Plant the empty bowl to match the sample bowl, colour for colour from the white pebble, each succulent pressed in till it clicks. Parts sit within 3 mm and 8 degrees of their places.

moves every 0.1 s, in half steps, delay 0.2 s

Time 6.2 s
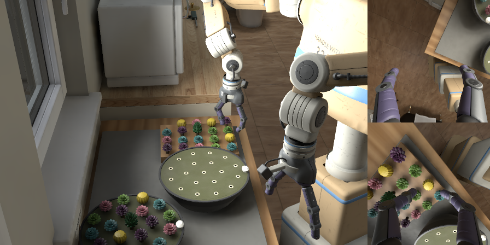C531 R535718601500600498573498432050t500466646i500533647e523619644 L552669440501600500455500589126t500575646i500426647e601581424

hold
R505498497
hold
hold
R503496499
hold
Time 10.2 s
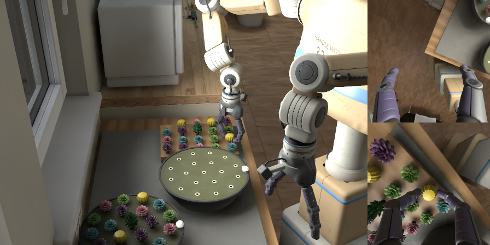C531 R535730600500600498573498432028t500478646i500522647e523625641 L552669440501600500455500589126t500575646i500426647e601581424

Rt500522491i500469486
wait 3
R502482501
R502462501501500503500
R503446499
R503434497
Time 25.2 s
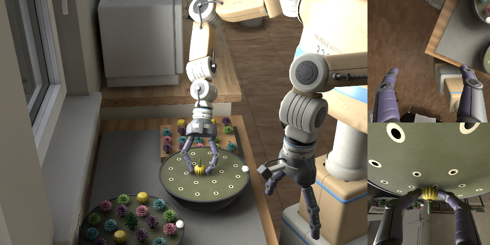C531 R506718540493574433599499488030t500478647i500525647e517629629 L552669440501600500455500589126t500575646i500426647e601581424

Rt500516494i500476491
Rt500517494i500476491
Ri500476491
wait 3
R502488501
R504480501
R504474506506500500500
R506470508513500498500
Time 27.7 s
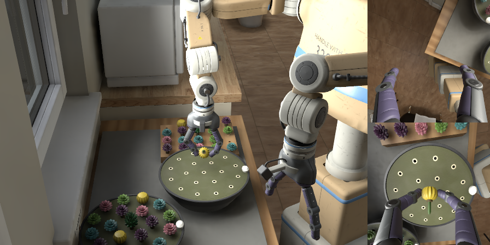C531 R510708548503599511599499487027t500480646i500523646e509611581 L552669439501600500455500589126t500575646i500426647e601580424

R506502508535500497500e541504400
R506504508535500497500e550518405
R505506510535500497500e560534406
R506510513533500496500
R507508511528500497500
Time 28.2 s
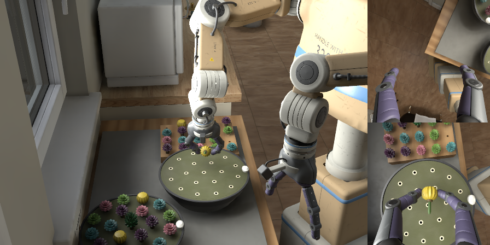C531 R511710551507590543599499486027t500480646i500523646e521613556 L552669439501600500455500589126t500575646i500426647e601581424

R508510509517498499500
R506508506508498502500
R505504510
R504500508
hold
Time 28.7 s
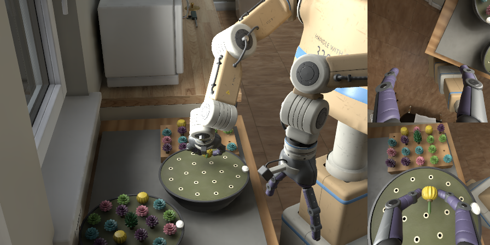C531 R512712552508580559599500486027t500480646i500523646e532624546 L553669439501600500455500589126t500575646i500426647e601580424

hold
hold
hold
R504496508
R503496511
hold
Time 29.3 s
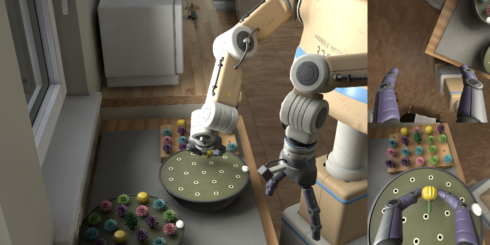C531 R512712553508580559599500486027t500480646i500523646e532623546 L552669439501600500455500589126t500575646i500426647e601580424

hold
hold
R506502508
R506506513498500499500
R505508516
R505508516498500499500
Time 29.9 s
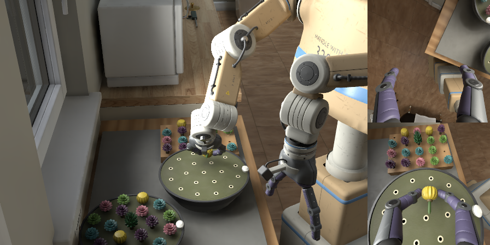C531 R513713554508581559599500486027t500480646i500523646e530623548 L552669439501600500455500589126t500575646i500426647e601580424

R506508514498502499500
R506506513
R504502508497500501500
R503498505
hold
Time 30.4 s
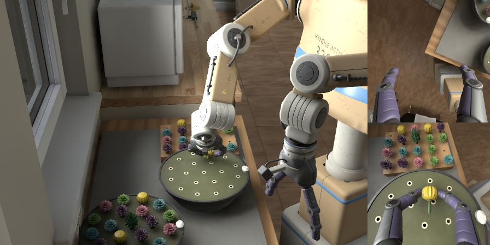C531 R513716556509581558599499486027t500480646i500523646e527623550 L552669439501600500455500589126t500575646i500426647e601581424

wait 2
Rt500508497i500487496
Rt500501500i500499500
Rt500498500i500502500
Rt500496500i500504500
Rt500492500i500505500
Rt500493500i500505500
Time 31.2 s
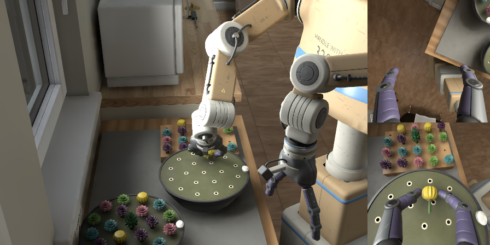C531 R513716556508582557599500486033t500477646i500526647e527623551 L552669439501600500455500589126t500575646i500426647e601580424

Ri500501500
Rt500499500
Ri500499500
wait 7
R502496507494500500500t500493500i500507500
R502494507487500502500
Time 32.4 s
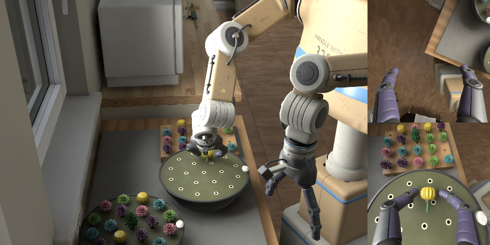C531 R513716556508582557599500486042t500471646i500529647e527623551 L552669439501600500455500589126t500575646i500426647e601580424

R501494509479500501500e454462550
R503492509474500502500
R503492509470500503500
R501492509465500503500
R501492509465500503500
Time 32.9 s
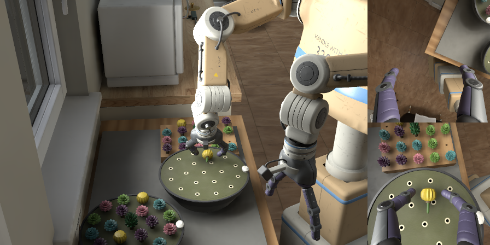C531 R513715557506591542599499487055t500464646i500536646e515614567 L552669439501600500455500589126t500575646i500426647e601581424

R504492508465500503500
R504494508465500503500
R501494509465500503500e485508600
R501494509465500503500e492514603
R503496509465500503500
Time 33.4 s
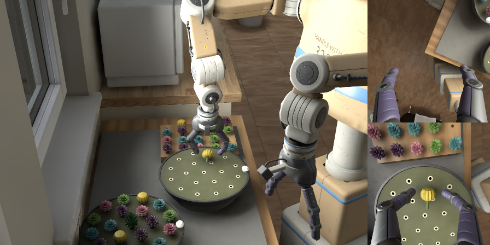C531 R514714558502600507599499487055t500464646i500536646e507610592 L552669439501600500455500589126t500575646i500426647e601581424

R504498508465500503500
R504500508465500503500
R502500507465500503500
R502498507465500503500
R504500508465500505500
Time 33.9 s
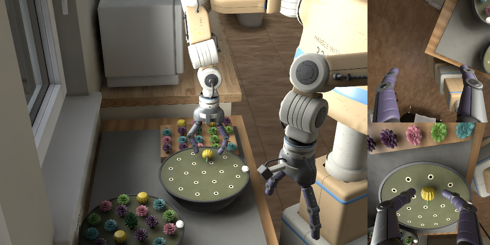C531 R514715559499598478599499488055t500464646i500536646e510614619 L552669439501600500455500589126t500575646i500426647e601581424

R504502508465500505500
R504502508463500503500
R502504507463500503500
R502504507465500505500
R504504506465498505500
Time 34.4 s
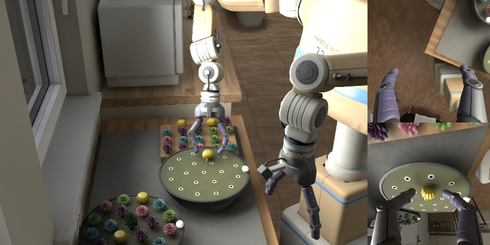C531 R514715560495585448599498488055t500464646i500536646e521620641 L552669440501600500455500589126t500575646i500426647e601581424

R503504505465498503500
R503504503467500504500
R505504504472500503500
R505502504475500505500
R504500501480500504500
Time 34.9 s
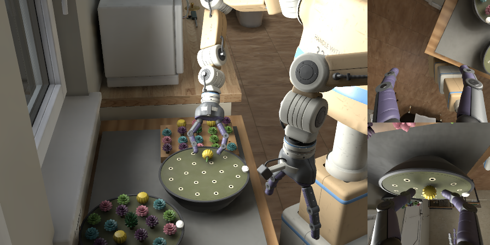C531 R513717561492565425599499489055t500464646i500536646e528626647 L552669440501600500455500589126t500575646i500426647e601581424

R504500499487500502500
R504500499494500500500
hold
hold
hold
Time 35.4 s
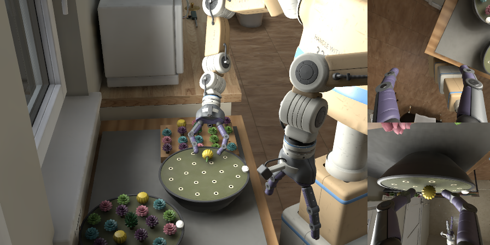C531 R514717562491555417599499489055t500464646i500536646e529629647 L552669440501600500455500589126t500575646i500426647e601581424

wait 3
R504496495
R502496494
R501498496
hold
hold
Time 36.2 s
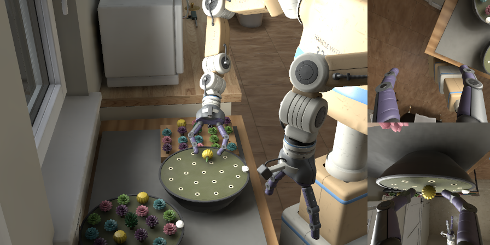C531 R513717561491555417599499489055t500464646i500536646e528629647 L552669440501600500455500589126t500575646i500426647e601581424

R504498495t500505500i500495500
R503498490
R501500490t500505500i500495500
R501500492t500504499i500494499
Rt500501500i500499500
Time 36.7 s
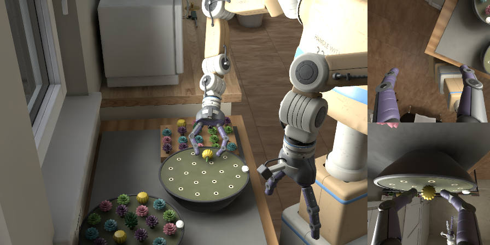C531 R513718559492555417599499489047t500468646i500532647e528630646 L552669440501600500455500589126t500575646i500426647e601581424

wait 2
Rt500505500i500495500
Ri500495500
Rt500505500i500495500
Rt500505500i500495500
Rt500505500i500495500
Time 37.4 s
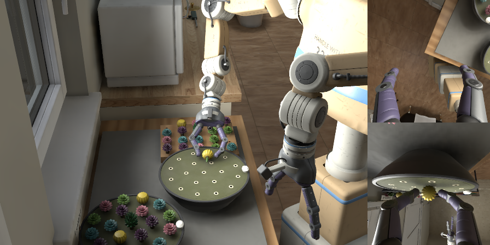C531 R513718559491555417599499489036t500474646i500526646e528630645 L552669440501600500455500589126t500575646i500426647e601581424

Rt500502500i500495500
Rt500505498i500492497
Rt500511496i500483494
Rt500517493i500476490
Ri500477491
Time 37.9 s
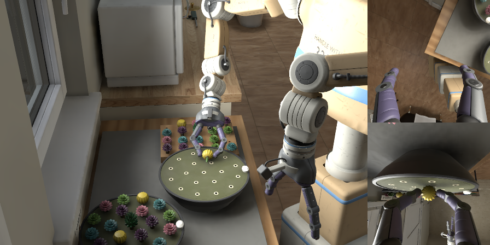C531 R513718559491555417599499489029t500477646i500523646e528630645 L552669440501600500455500589126t500575646i500426647e601581424

Rt500517494
hold
Ri500476491
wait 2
R503488499
R503478499
R502470501504500499500
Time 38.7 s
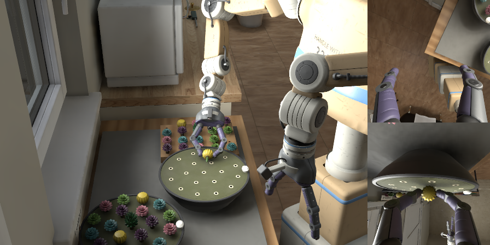C531 R513718559491555417599499489028t500478645i500522646e528629646 L552669440501600500455500589126t500575646i500426647e601581424

R504466501513498500500
R504470501522498497500
R504474501531500495500
R504478501535500495500
R504482501535500495500
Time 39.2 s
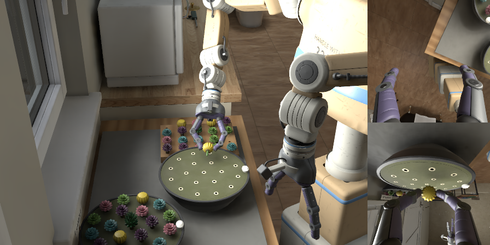C531 R513711560493565424599498489028t500478645i500522646e529622649 L552669440501600500455500589126t500575646i500426647e601581424

R504484499537498495500
R504488499537498495500
R503488499535500497500
R503490499537500497500
R503492499537500495500
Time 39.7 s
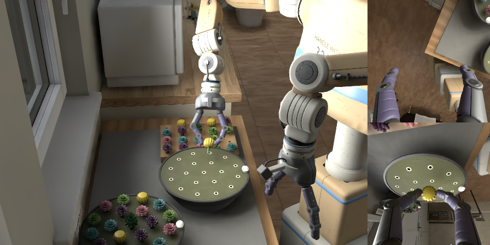C531 R514707561496586449599498489027t500478645i500522646e521616641 L552669440501600500455500589126t500575646i500426647e601581424

R501492498537500495500
R503492499537500495500
R504494499537500495500
R503494499537500495500
R503494499537500495500
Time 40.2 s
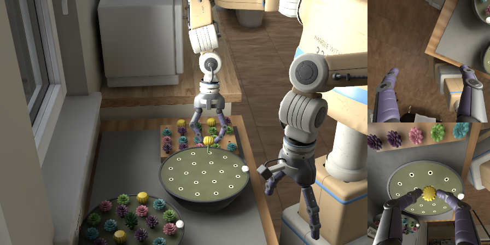C531 R514706562499598480599498488027t500478645i500522646e510610619 L552669439501600500455500589126t500575646i500426647e601581424

R504496499537500495500
R504498499537500495500e494488395
R504498499535500497500e504484396
R504498499535500497500e510486396
R504498501537500495500e517494396
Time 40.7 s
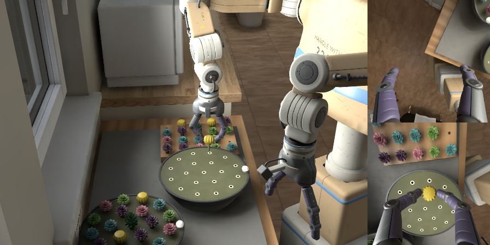C531 R514705562504599513599498488027t500478645i500522646e507606592 L552669439501600500455500589126t500575646i500426647e601581424

R504500501535500497500e527498397
R503502503532500498500
R501502503532500498500e535520410
R503504503528500497500e538524420
R503506503522500497500e534526433
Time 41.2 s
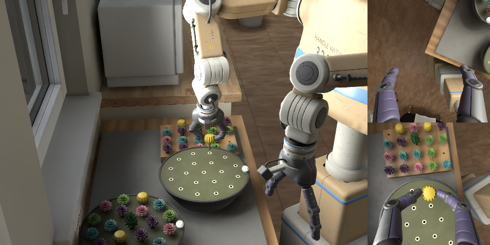C531 R515705563508589544599498487027t500478645i500522646e514607567 L552669439501600500455500589126t500575646i500426647e601581424

R503508503513498500500
R503510505506498500500
R501506504
hold
R503498503
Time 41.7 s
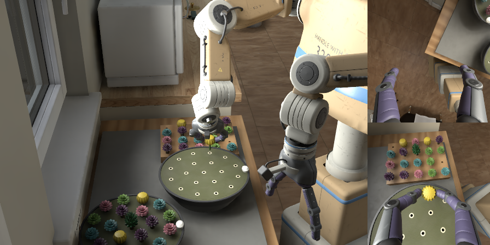C531 R515708564509581558599498487027t500478645i500522646e520612557 L552669439501600500455500589126t500575646i500426647e601581424

R503498503
hold
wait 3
R502498507
hold
hold
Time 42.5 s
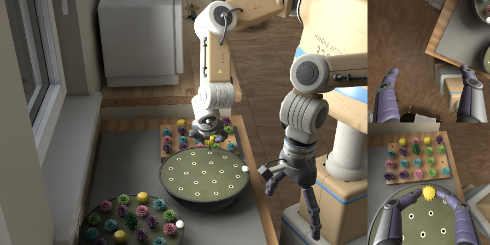C531 R515708564509581557599498487027t500478645i500522646e519612558 L552669439501600500455500589126t500575646i500426647e601580424

hold
R503500505
R502502507
R502504507
R501504504
R501506503
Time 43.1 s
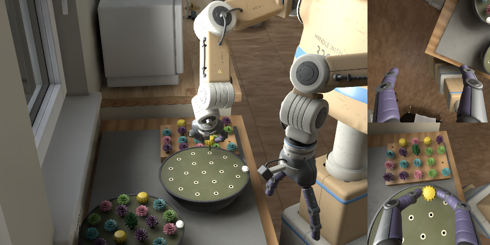C531 R515709565509581557599498487027t500478645i500522646e519612558 L552669439501600500455500589126t500575646i500426647e601580424

R502508501
R504508501
R503508503
R503512503
R503512503
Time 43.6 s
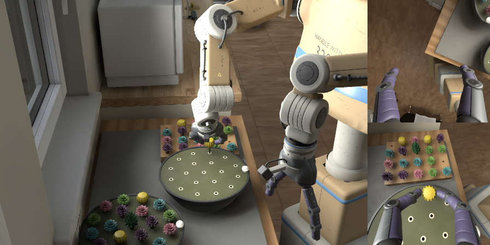C531 R515710565509581558599499487027t500479645i500522646e520614558 L553669439501600500455500589126t500575646i500426647e601580424

R503510505
hold
Rt500513496
hold
hold
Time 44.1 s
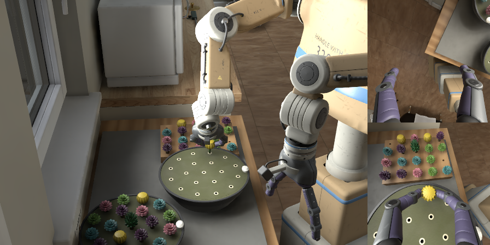C531 R515713565509581557599498487023t500481645i500520645e520616557 L552669439501600500455500589126t500575646i500426647e601581424

hold
R499498502
R499500502
R499502502
R499504504
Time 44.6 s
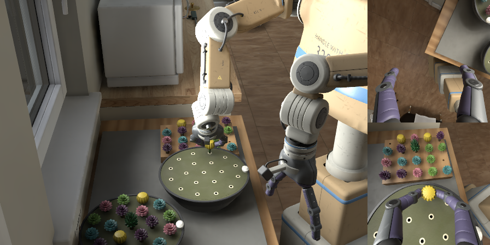C531 R515713565509581557599498487023t500481645i500520645e520616557 L552669439501600500455500589126t500575646i500426647e601581424

R501506504
R501508504
R501506504
R501502503
R501500503
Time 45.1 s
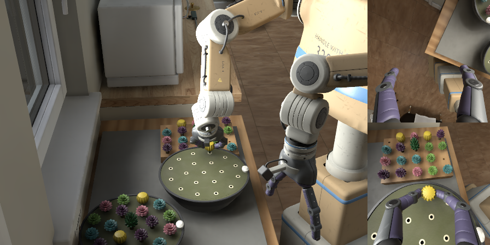C531 R515715565509581557599498487023t500481646i500520645e521617557 L552669439501600500455500589126t500575646i500426647e601581424

hold
hold
Rt500510496i500484495
Rt500504499i500494499
Rt500499500i500501500
Rt500497500i500503500
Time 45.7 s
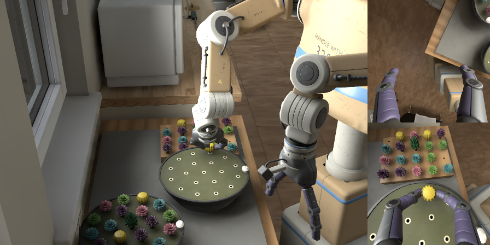C531 R515715564509581557599498487023t500481646i500520645e521618557 L552669439501600500455500589126t500575646i500426647e601581424

Rt500495500i500504500
Rt500485500i500513500
Rt500488500
Ri500507501
hold
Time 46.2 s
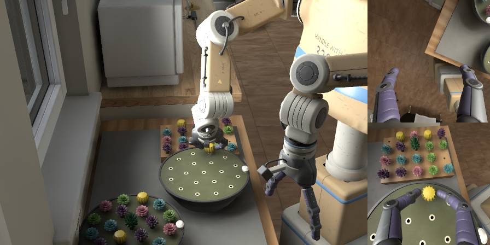C531 R515715565509581557599498487043t500470646i500529646e521618557 L552669439501600500455500589126t500575646i500426647e601580424

R501498503
hold
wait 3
R503496505493500502500
R503494505487500502500
R500492506480500502500
